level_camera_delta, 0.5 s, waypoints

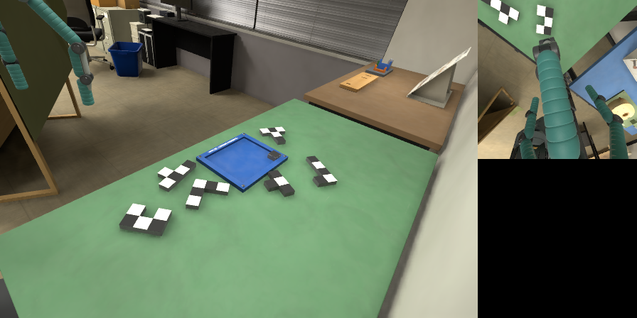R -283 179 334, 0 100 0, 69 0 -72, 128. Base. Camera 478, 6 60 80, 100 -9 0

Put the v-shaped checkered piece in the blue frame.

R501500501500500500500 B618509390
